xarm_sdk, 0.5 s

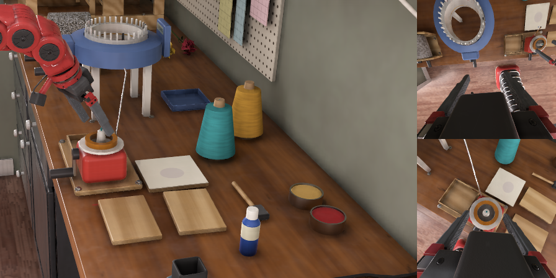R 636 44 144, 45 21 -87, 42 -91 0, 80. L 609 373 403, 0 0 -100, 0 -100 0, 80. Camera 386 -1282 756, 33 84 -43, 94 -33 7
right.set_servo_cartesian([636.4, 43.5, 144.1, 179.8, -29.5, 25.0])
right.set_gripper_position(850)
left.set_servo_cartesian([608.8, 372.7, 402.7, 179.9, -0.1, 0.0])
left.set_gripper_position(850)

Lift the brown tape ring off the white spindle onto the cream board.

right.set_servo_cartesian([645.4, 47.2, 111.0, 180.0, -29.8, 24.9])
left.set_servo_cartesian([608.6, 373.0, 402.6, 179.9, -0.1, 0.0])
